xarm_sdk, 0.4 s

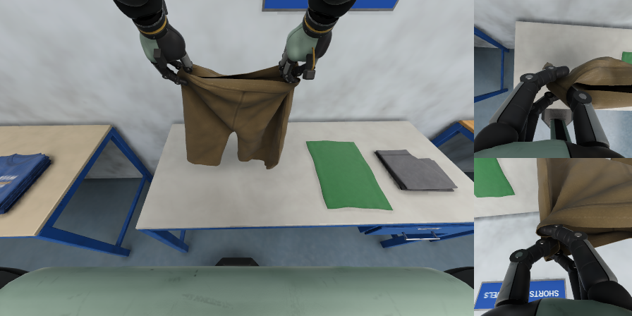R 602 -157 1366, 51 -1 -86, 1 100 0, 0, tips 0 -2 141, 23 -11 141, 0 11 150, -23 -12 140. L 601 163 1364, 50 0 -86, 0 -100 0, 0, tips 0 -1 142, 23 14 139, 0 -13 151, -23 14 140. Base. Head 0 52. Camera 131 0 1578, 61 0 -79, 0 -100 0
right.set_servo_cartesian([601.8, -157.4, 1365.9, -179.8, 30.4, 179.8])
right.set_gripper_position(0)
right.move_thumb(0.0, -1.8, 141.4)
right.move_index(23.0, -11.4, 140.9)
right.move_middle(0.0, 11.5, 149.9)
right.move_ring(-23.0, -11.6, 140.4)
left.set_servo_cartesian([600.9, 162.9, 1363.8, 180.0, -30.3, -0.2])
left.set_gripper_position(0)
left.move_thumb(0.0, -1.0, 142.3)
left.move_index(23.0, 14.5, 139.2)
left.move_middle(0.0, -12.6, 150.8)
left.move_ring(-23.0, 14.2, 139.5)
base.move(0.0, 0.0, 0.0)
head.move(0.0, 51.9)

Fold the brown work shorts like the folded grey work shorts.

right.set_servo_cartesian([601.5, -157.7, 1366.3, -179.7, 30.4, 179.9])
right.move_thumb(0.0, 17.7, 128.3)
right.move_index(23.0, -14.1, 139.2)
right.move_middle(0.0, -15.4, 137.4)
right.move_ring(-23.0, -14.4, 139.2)
left.set_servo_cartesian([600.6, 163.2, 1364.3, 180.0, -30.3, -0.2])
left.move_thumb(0.0, -20.8, 128.1)
left.move_index(23.0, 14.7, 139.1)
left.move_middle(0.0, 16.3, 137.1)
left.move_ring(-23.0, 14.4, 139.4)
base.move(0.1, 0.0, 0.0)
head.move(0.1, 51.8)
